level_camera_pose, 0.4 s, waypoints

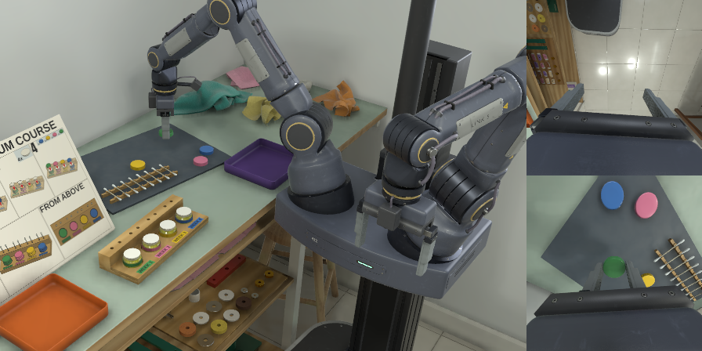R -230 900 1704, 0 100 0, 13 0 -99, 41. L 258 713 933, 0 100 0, 79 0 -61, 110. Base. Camera 977, 3 52 85, 100 -5 0
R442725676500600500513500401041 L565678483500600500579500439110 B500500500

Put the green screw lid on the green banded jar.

R442723636500600500513500401031
